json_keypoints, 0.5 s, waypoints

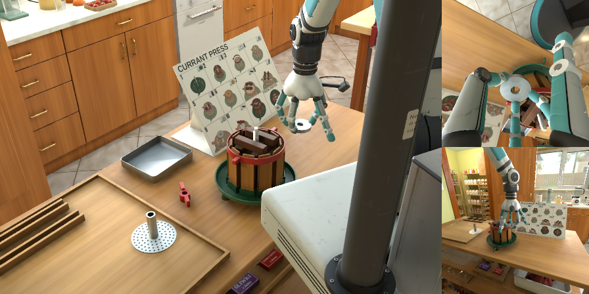R 535 -102 193, 0 1 -100, 7 100 1, 50, tips 0 -32 147, 99 -32 141, 20 27 147, -20 28 146, -91 -30 144. Base. Camera -372 504 847, 77 -32 -56, -40 -92 -3
{"arm": {"points": [535.2, -102.6, 313.4, 532.3, -136.8, 193.2, 537.2, -66.7, 193.7], "thumb": [0.0, -31.9, 146.9], "index": [99.2, -32.3, 140.5], "middle": [19.6, 27.3, 146.6], "ring": [-19.7, 27.7, 146.3], "little": [-91.3, -29.6, 144.5]}, "base": [0.0, 0.0, 0.000]}

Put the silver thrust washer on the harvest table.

{"arm": {"points": [527.2, -163.4, 200.4, 522.7, -190.5, 80.3, 532.2, -135.8, 80.5], "thumb": [0.0, -17.3, 141.5], "index": [100.4, -32.8, 140.0], "middle": [12.1, 16.2, 142.0], "ring": [-13.8, 18.3, 142.1], "little": [-90.3, -29.7, 145.0]}, "base": [-0.1, -0.2, 0.000]}
